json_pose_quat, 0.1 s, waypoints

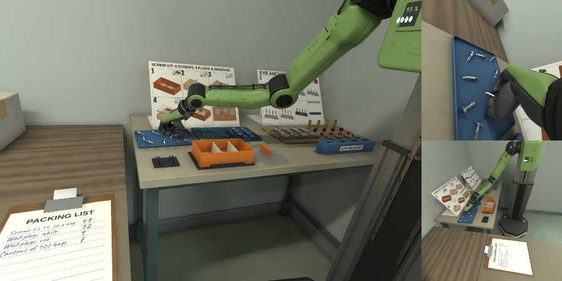R 517 -495 802, -13 -24 -96, 87 -50 1, 7, tips 17 31 106, 18 63 108, 6 43 74, -10 41 66. Base. Camera 555 384 1156, -20 -90 -37, -98 17 11
{"arm": {"position": [0.517, -0.495, 0.802], "rotation": [0.074, 0.857, 0.497, -0.118], "gripper": 0.007, "thumb": [0.017, 0.031, 0.106], "index": [0.018, 0.063, 0.108], "middle": [0.006, 0.043, 0.074], "ring": [-0.010, 0.041, 0.066]}, "base": [0.000, 0.000, 0.000]}

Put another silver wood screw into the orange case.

{"arm": {"position": [0.517, -0.493, 0.801], "rotation": [0.075, 0.857, 0.496, -0.120], "gripper": 0.000, "thumb": [0.017, 0.036, 0.106], "index": [0.019, 0.054, 0.108], "ring": [-0.010, 0.041, 0.065]}, "base": [0.000, 0.000, 0.001]}
